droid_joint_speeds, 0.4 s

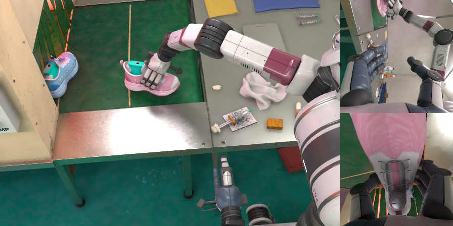R joints 108 27 -37 67 -100 34 10, 579 -664 90, 46 -14 -88, 29 96 0, 63, tips 0 -37 144, 23 47 146, 0 43 146, -23 40 146. L joints 56 32 86 116 28 -7 24, 348 -146 197, 0 -100 0, 0 0 100, 50, tips 0 35 145, 23 -33 147, 0 -33 147, -23 -33 147. Torso joints 252. Camera 483 502 1322, 2 -62 -79, -100 5 -6

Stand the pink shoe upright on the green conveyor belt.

[-0.17, 0.11, -0.06, -0.27, -0.05, 0.10, 0.21, 0.62, 0.000, 0.000, 0.000, 0.000, 0.000, 0.000, 0.000, 0.000, 0.000, 0.000, 0.000, 0.000, 0.00, 0.00, 0.00, 0.00, 0.00, 0.00, 0.00, 0.60, 0.000, 0.000, 0.000, 0.000, 0.000, 0.000, 0.000, 0.000, 0.000, 0.000, 0.000, 0.000, 0.000]
